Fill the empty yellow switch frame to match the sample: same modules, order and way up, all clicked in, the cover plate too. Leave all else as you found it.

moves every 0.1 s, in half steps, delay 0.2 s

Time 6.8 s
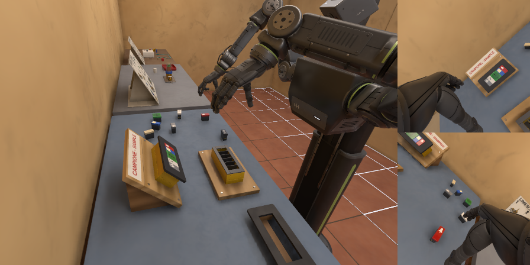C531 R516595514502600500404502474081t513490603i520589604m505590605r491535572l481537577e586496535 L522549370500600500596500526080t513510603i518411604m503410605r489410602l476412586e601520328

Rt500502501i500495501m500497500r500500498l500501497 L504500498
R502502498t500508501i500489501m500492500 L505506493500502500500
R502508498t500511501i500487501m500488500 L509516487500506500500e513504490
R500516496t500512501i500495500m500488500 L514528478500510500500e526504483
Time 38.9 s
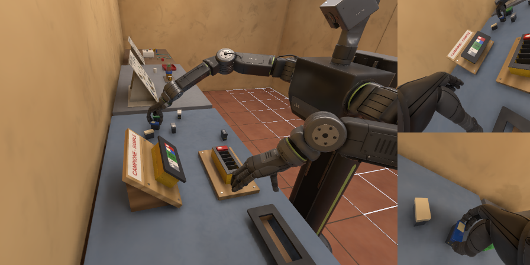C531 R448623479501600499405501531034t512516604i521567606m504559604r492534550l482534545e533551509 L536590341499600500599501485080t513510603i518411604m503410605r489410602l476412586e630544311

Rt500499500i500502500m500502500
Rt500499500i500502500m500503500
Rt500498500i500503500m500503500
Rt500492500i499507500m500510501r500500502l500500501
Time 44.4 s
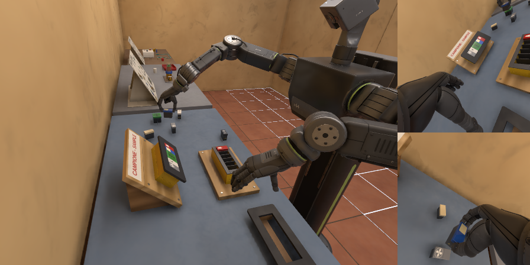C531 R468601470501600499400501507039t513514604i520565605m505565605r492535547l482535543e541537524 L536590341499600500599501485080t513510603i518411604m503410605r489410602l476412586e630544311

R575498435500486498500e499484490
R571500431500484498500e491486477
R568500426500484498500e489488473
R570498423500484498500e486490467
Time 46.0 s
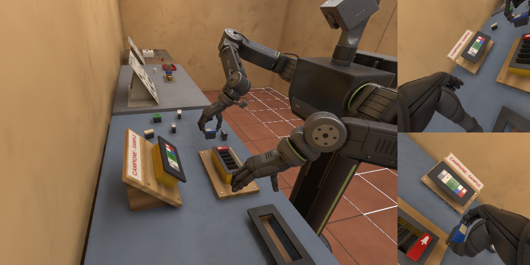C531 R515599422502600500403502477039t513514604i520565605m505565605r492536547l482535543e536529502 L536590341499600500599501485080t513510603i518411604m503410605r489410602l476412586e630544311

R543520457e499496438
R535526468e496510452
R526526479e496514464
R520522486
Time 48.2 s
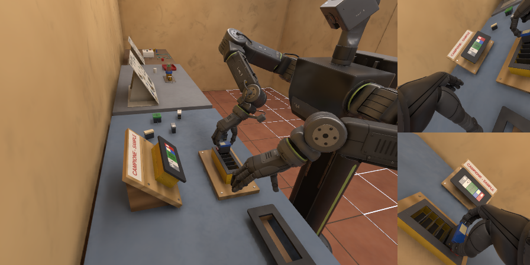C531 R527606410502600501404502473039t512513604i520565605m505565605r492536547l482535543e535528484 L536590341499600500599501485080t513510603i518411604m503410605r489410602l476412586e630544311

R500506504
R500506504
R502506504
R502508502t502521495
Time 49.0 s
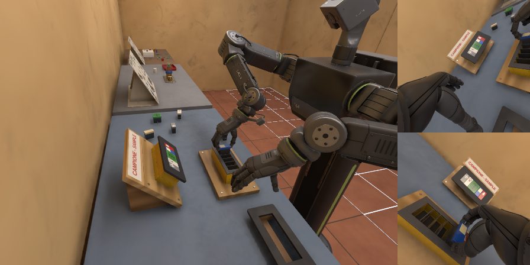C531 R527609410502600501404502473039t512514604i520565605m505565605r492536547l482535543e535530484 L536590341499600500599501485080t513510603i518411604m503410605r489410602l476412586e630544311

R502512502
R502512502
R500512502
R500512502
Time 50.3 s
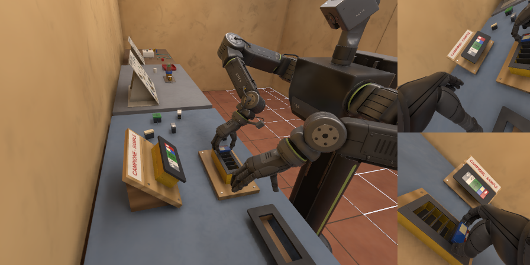C531 R527611410502600501404502473039t512513604i520565605m505565605r492536547l482535543e534532483 L536590341499600500599501485080t513510603i518411604m503410605r489410602l476412586e630544311

R500506504
R500508504
R500510504
R500510504
R500512504t501516497i499492499m500492498
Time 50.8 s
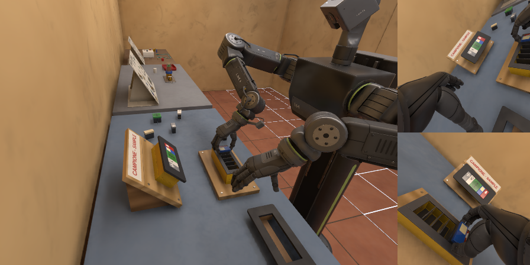C531 R527612410502600500404502473039t513513604i520565605m505565605r492536547l482535543e534532483 L536590341499600500599501485080t513510603i518411604m503410605r489410602l476412586e630544311

Rt500506500i500497500m500497500
Rt500499500i500501500m500501500
Rt500499500i500502500m500502500
Rt500499500i500502500m500502500
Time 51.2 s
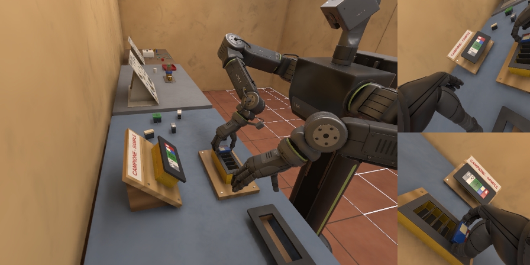C531 R527612410502600500404502473039t513513604i520565605m506565605r492536547l482535543e534532483 L536590341499600500599501485080t513510603i518411604m503410605r489410602l476412586e630544311

Rt500498500i500503500m500503500
Rt500494500i500507500m500506500r500500501l500500501
Rt500494500i500508500m500507500r500498503l501498502
Ri500508500m500507500r500499505l500499503
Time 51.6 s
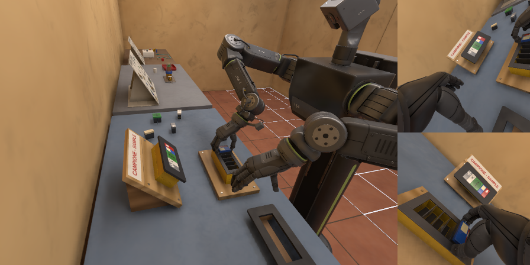C531 R527613410502600501404502473043t513511604i520566605m506567605r492536547l482535543e534533483 L536590341499600500599501485080t513510603i518411604m503410605r489410602l476412586e630544311

Rt500499500i500506500m500505501r500499503l501498504
R500498502t500501500i500499500r500500502l500499505
R500490502m500500501r500500502
R500480502t500502500i500496500m500497500r500500504l500500503
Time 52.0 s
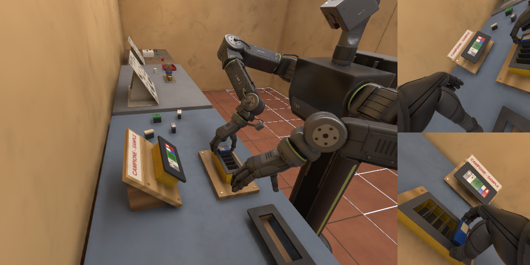C531 R527613410502600501404502473057t512506604i520575605m506574605r492534551l482533546e534533483 L536590341499600500599501485080t513510603i518411604m503410605r489410602l476412586e630544311

R500476502t500505501i500498501m500498500
R500476502t501510500i500495501m500496500r500500501l500501499
R500484502t500502500i500498500m500499500r500500501l500501500
R500490502t500498500i500499500m500498500
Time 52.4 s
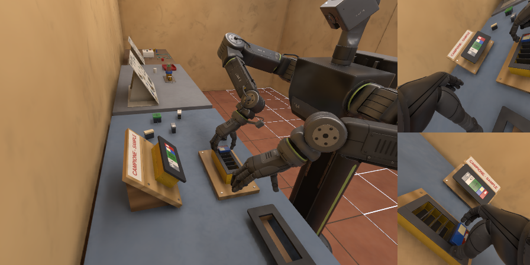C531 R527611410502600501404502473051t513509605i520572605m506573605r492534555l482532550e534532483 L536590341499600500599501485080t513510603i518411604m503410605r489410602l476412586e630544311

Rt500496500i500502500l500500501
Rt500502500i500497500m500497500
Rt500509500i500491500m500492500
Rt500512500i500488500m500488500
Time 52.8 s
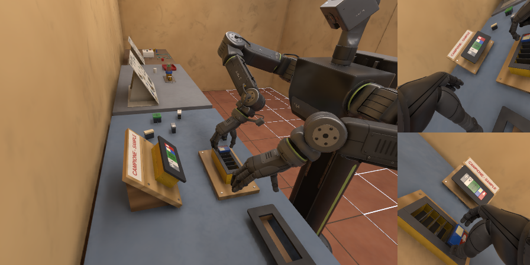C531 R527609410502600501404502473049t513509605i520570606m506571605r492534556l482533550e534531484 L536590341499600500599501485080t513510603i518411604m503410605r489410602l476412586e630544311

Rt500504500i500488500m500488500
Rt500497500m500487500
Rt500505499i500497499m500497499
Rt501511498i499497499m499497498r500500498l501500498
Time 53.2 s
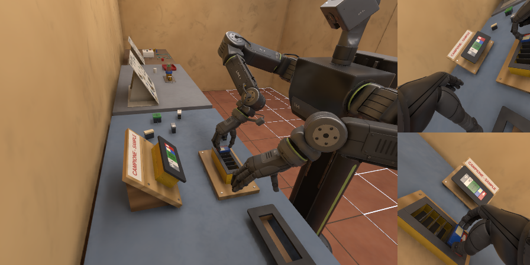C531 R527609410502600500404502473032t513515605i520559606m506560606r492534556l482533550e534530484 L536590341499600500599501485080t513510603i518411604m503410605r489410602l476412586e630544311

Rt501513498m499497498
Rt501508499i500498500m500498499r500500497
Ri500498499l500500498
Rt500502500i500497499m500497499r500500498
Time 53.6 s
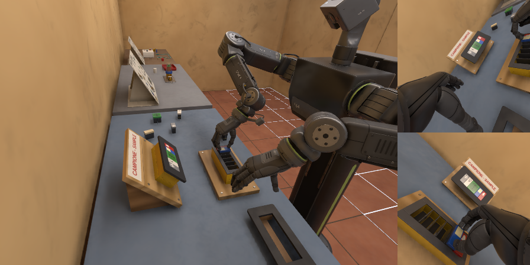C531 R527609410502600500404502473024t513522604i519557605m505559605r492534554l482533548e534530484 L536590341499600500599501485080t513510603i518411604m503410605r489410602l476412586e630544311

Rt500503499r500500498
Rt500504499i499496499m500496498l500501498
Rt500505499m500495498r500501498
R506502501t500504499i499495499
Rt500504499m500495498l500500499
R508502499t500504499i500495499m500494498r500501499l500500499
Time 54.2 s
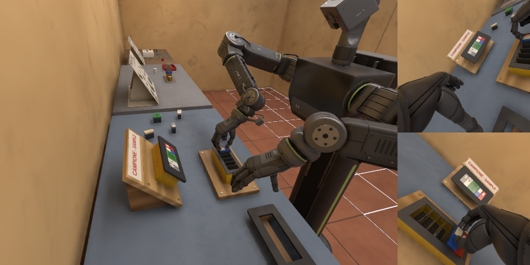C531 R526609410502600500404502473019t514526603i520557605m505559605r492534551l482534546e534530484 L536590341499600500599501485080t513510603i518411604m503410605r489410602l476412586e630544311

R508504499t500504499i500494499r500501498
R508504497t500504499m500493498l500501499
Rt500504498i499493498
Rt500504498m500492497r499500499l500501499
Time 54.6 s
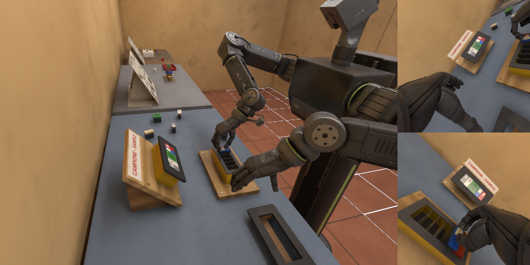C531 R526609409501600500404501473013t514532601i519556605m505558605r492536549l482534544e534531484 L536590341499600500599501485080t513510603i518411604m503410605r489410602l476412586e630544311

R502498502500500500500
Rt500501500r500501499
Rl500500499
hold
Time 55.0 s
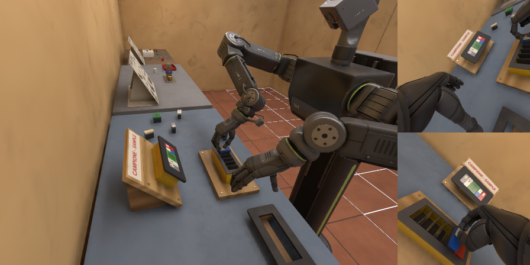C531 R526609409501600500404501474007t514536599i519555604m505557604r491536548l481535543e534531483 L536590341500600500599501485080t513510603i518411604m503410605r489410602l476412586e630544311

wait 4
R506496503
R506492503
R506490503
hold
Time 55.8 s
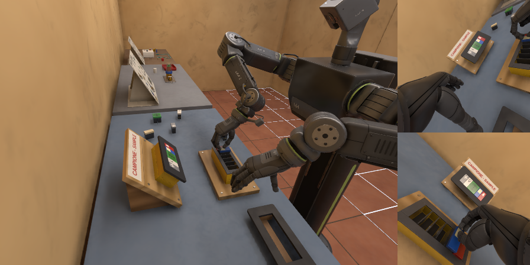C531 R526609409501600501404501474007t514536600i519554604m506556604r492537547l481535543e534531483 L536590341499600500599501485080t513510603i518411604m503410605r489410602l476412586e630544311

Rt501505499i500492499m499494500
Rt501506498
R502500504t499493504i501504502m500502503r500497508l501498508e502494498
Rt499490504i501506502e505488491
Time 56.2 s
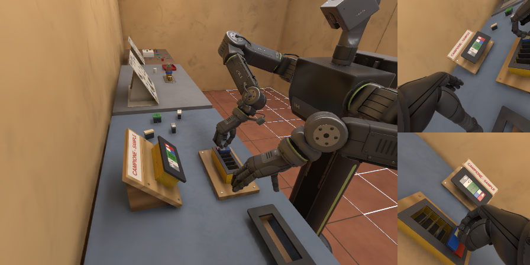C531 R527607409501600500404501473000t514536600i518549603m505550602r492537547l481535543e534530484 L537590341499600500599501485080t513510603i518411604m503410605r489410602l476412586e630544311

Rt499494503i501503501m501503502r500498505l501499505
Rt499497502i501501501r500500503l500500502
Rt500501500r500500501
Rt501509497i499496499m500496498r500500499l500500499
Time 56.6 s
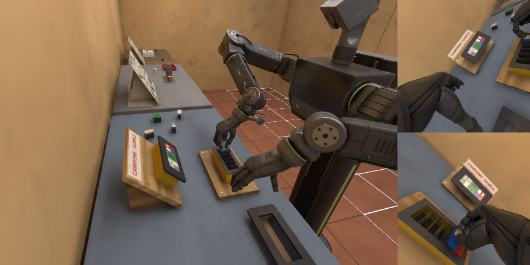C531 R527607409501600500404501473008t513530603i520551605m505551605r492534554l482533550e535528483 L536590341499600500599501485080t513510603i518411604m503410605r489410602l476412586e630544311

Rt500499500i500499500m500500501r500500501l500499500
Rt500505499i499497499m500498499r500500499l500500499
R500500504t501510496i499495498m499496498r500500498l500500498
R501502506t500497502i500500501m500500501r500500501l500500501
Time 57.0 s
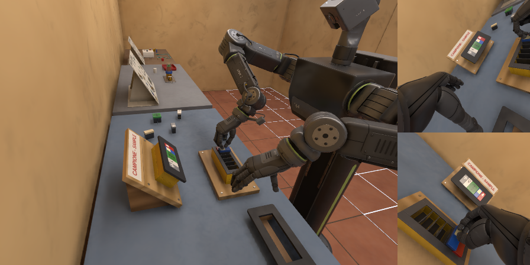C531 R527608409501600501404501473001t513535602i520549605m505548604r492534554l482533549e535528483 L536590341499600500599501485080t513510603i518411604m503410605r489410602l476412586e630544311

R501504508t500499500i500500501m500499500r500500501l500500501
R501504506t500498501i500499500r500501498l500501498
R500504504t499495501i501500500m500501501r500500501l500500501
R502504502
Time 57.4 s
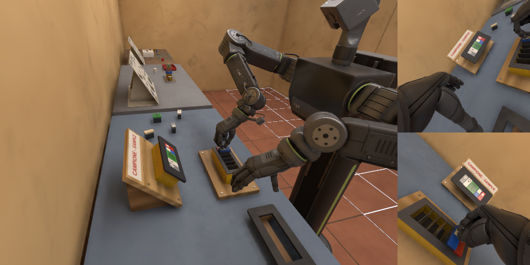C531 R527608410501600501404501473000t513536603i519548605m505547604r492533554l482533549e535528483 L536590341499600500599501485080t513510603i518411604m503410605r489410602l476412586e630544311

R502506500i501502501r500500502
R504506498t500498501
R504506496i500503501
hold
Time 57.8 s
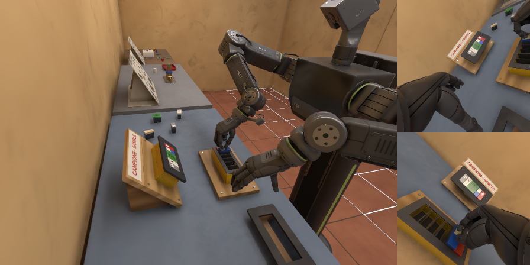C531 R527608410501600500404501473004t512531604i520547605m505548605r492534556l482533550e535529483 L536590341499600500599501485080t513510603i518411604m503410605r489410602l476412586e630544311

R504506496i501504501m500502500
hold
R504506498t502498501m500502501
Rt504498500
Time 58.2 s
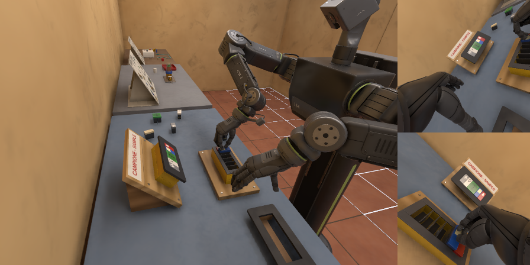C531 R527608409501600500404501474004t511531604i519547605m505548605r492534555l482533550e535529483 L536590341499600500599501485080t513510603i518411604m503410605r489410602l476412586e630544311

Rt504498500i501504501
Rt504498500m501501501
Rt502498501i501504502
R504506500
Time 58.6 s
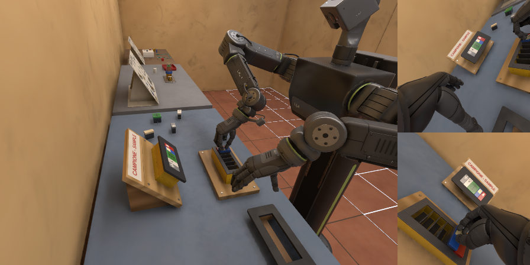C531 R527608409501600501404501474006t513530604i520548605m505548605r492534555l482533550e535529482 L536590341499600500599501485080t513510603i518411604m503410605r489410602l476412586e630544311

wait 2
R502506498
Rt500499500i501505501
R504504498
R504504498t499500500
Rm500502501
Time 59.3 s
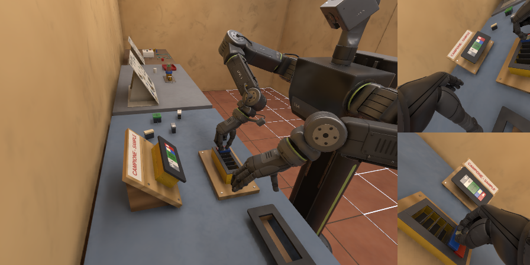C531 R527608409501600500404501474006t514529605i520548606m506549605r492534555l482533550e535529482 L536590341499600500599501485080t513510603i518411604m503410605r489410602l476412586e630544311

hold
Rm499502501
hold
hold
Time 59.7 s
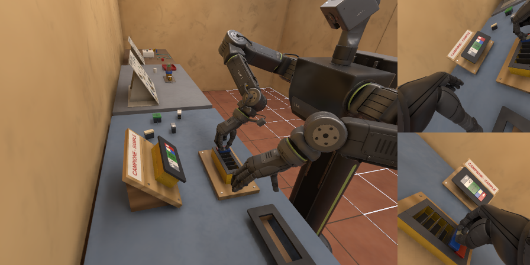C531 R527608408501600500404501474007t513529605i520549606m506549605r492534555l482533550e535529482 L536590341499600500599501485080t513510603i518411604m503410605r489410602l476412586e630544311

R500498502m500501501
R500494504t500497500i501506500m500504501
R501492508t500491500i501512499m500510500
R501492510t500487500i500514499m500515500
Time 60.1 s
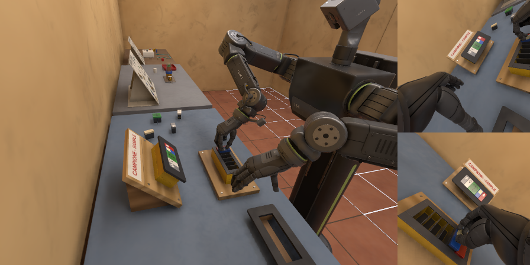C531 R527608408501600501404501473008t512529605i520551606m505549606r492534555l482533550e535529482 L536590341499600500599501485080t513510603i518411604m503410605r489410602l476412586e630544311

R503494510t500483500i499514499m500516499
Rt500499500i499497500m500499499
Rt500498499i499498500m500499499
Rt500496500i500503500m500503500
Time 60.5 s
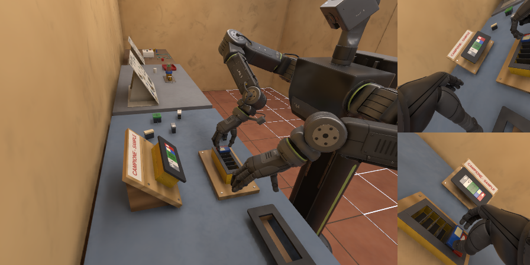C531 R527607409501600501404501473038t512515605i520566605m505565606r492534555l482533550e535528483 L536590341499600500599501485080t513510603i518411604m503410605r489410602l476412586e630544311

Rt500488500i500511500m500512500
Rt500490500
hold
Ri500502500
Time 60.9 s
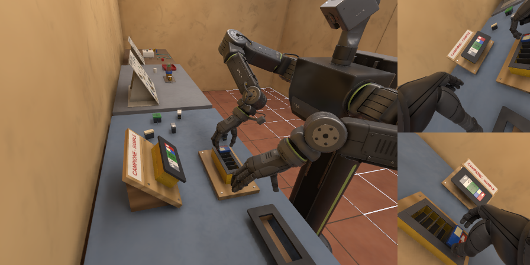C531 R527607409501600501404501473047t512510605i520569605m505569605r492534555l482533550e535528483 L536590341499600500599501485080t513510603i518411604m503410605r489410602l476412586e630544311

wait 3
R500506502
R500512502
R500518502
R502518502
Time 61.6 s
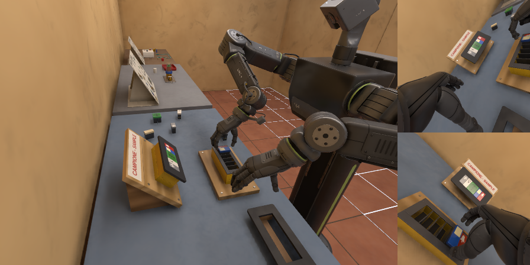C531 R527607409501600501404501473054t512506604i520572605m505573605r492534555l482533550e535528483 L536590341499600500599501485080t513510603i518411604m503410605r489410602l476412586e630544311

R502518502
R502514502
R502510504
hold
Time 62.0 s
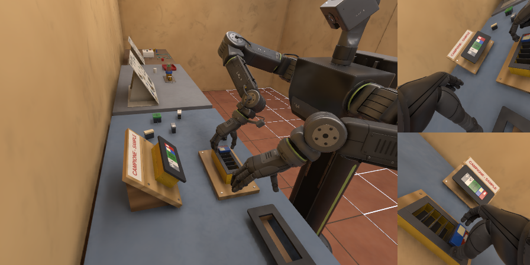C531 R527610409501600501404501473054t512506604i520572605m505573605r492534555l482533550e534531482 L536590341499600500599501485080t513510603i518411604m503410605r489410602l476412586e630544311

hold
Rt500503500i500497500m500497500
Rt500506500i500495500m500495500
hold
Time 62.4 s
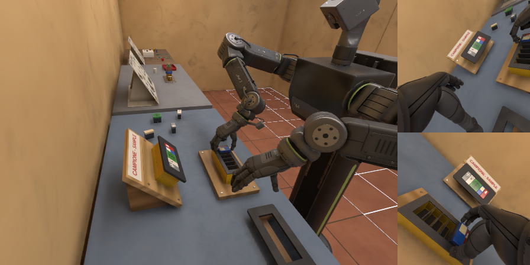C531 R527612409501600501404501473054t512506604i520572605m505573605r492534555l482533550e534532482 L536590341499600500599501485080t513510603i518411604m503410605r489410602l476412586e630544311

Rt500505500i500495500m500495500
Rt500499500i500495500m500495500
Rt500499500i500495500m500495500
Ri500499500m500495500
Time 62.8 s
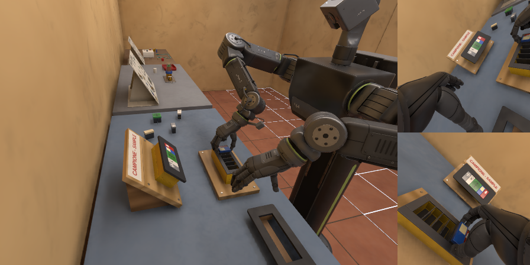C531 R527612409501600501404501473043t512511604i520567605m505567605r492534555l482533550e534532482 L536590341499600500599501485080t513510603i518411604m503410605r489410602l476412586e630544311

Rt501505500i500498500m500498500l501500499
Rt501514498i499495499m500496498r500500498l501500498
Rt502522496i499491498m500492497
Rt501522496i499490498m500491497r500500497l501500498
Rt501522496i499488498m500489497l500500498
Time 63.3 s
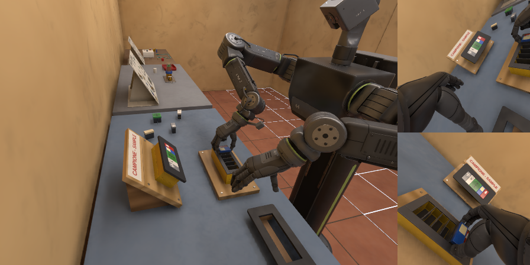C531 R527612409501600501404501473041t513511604i520564605m505564605r492534555l482533550e534532482 L536590341499600500599501485080t513510603i518411604m503410605r489410602l476412586e630544311

Rr500500498
Rr500500498l500500498
Rr500500498
hold
Rr500500498l500501498
R502498500
hold
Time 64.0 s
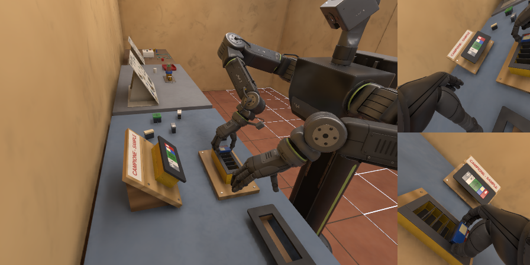C531 R527612409501600501404501473039t512512604i520564605m505564605r492534550l482533545e534532482 L536590341499600500599501485080t513510603i518411604m503410605r489410602l476412586e630544311

R502498498r499501498l500501499e501494494
hold
hold
hold
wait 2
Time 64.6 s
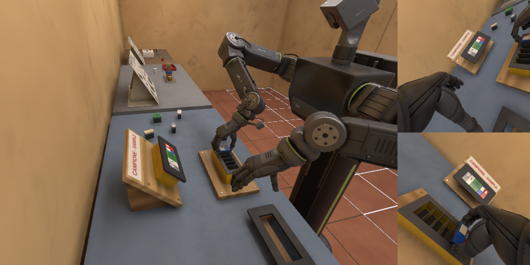C531 R527612409501600501404501474039t512512604i519563605m505563605r491535547l482535543e534531481 L536590341499600500599501485080t513510603i518411604m503410605r489410602l476412586e630544311

hold
R502500500t503527493i499487497m500488497r500501499l500501499
R500502502t503528493
Ri499486497
R502502502r500501500
R502504502m500487496
R502506502
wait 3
R500506502
R500508502
R500510504
R500512504
R502512502
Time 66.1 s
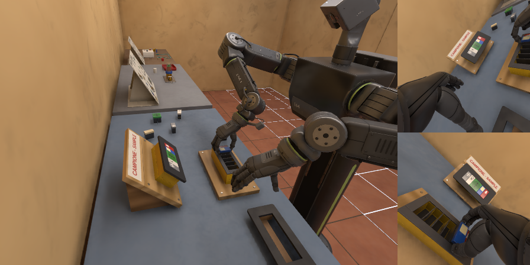C531 R527612409501600500404501474038t512512604i519563605m505563605r491536547l482536543e534531481 L536590341499600500599501485080t513510603i518411604m503410605r489410602l476412586e630544311

R502514502
hold
hold
Rt504528493m499489497
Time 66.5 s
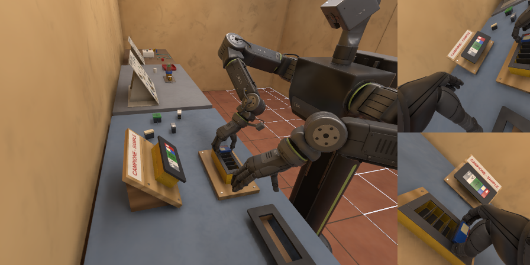C531 R527613409501600500404501474036t512513604i519562605m505562604r491536547l482536543e534532481 L536590341499600500599501485080t513510603i518411604m503410605r489410602l476412586e630544311

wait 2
R498504502t502514498i500494499m500494499
R498500502t501500500i500499500m501500500
R498498504t500499500i500501500m500501500
R500496504t500499500i500502500m500502500
Rt500499500i500503500m500502500
R500494504t500499500i500503500m500503500
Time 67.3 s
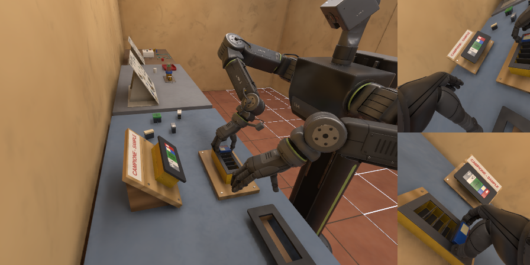C531 R527613409502600501404502473040t512510604i519563605m505563605r491536547l482536543e534532482 L536590341499600500599501485080t513510603i518411604m503410605r489410602l476412586e630544311

R500486504t500494500i500508500m500508500r500498502l500498502
R502476504r500497503l500499502
R502470504t501497500r500498505l500499503
R502472502t501500500l500499502
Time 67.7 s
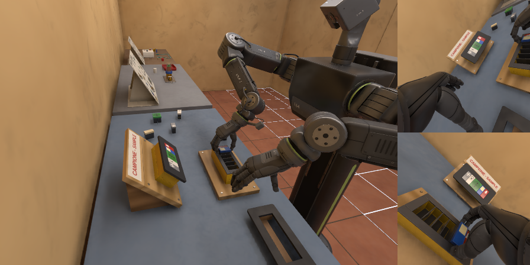C531 R527612409501600500404501473049t512507604i520569605m505569605r492535548l482535544e534531482 L536590341499600500599501485080t513510603i518411604m503410605r489410602l476412586e630544311

R500480502r500500503l501498503
Rl501499503
Rr500500502l501499502
R502498502t500503500i500498500m500499500r500500503l500500503
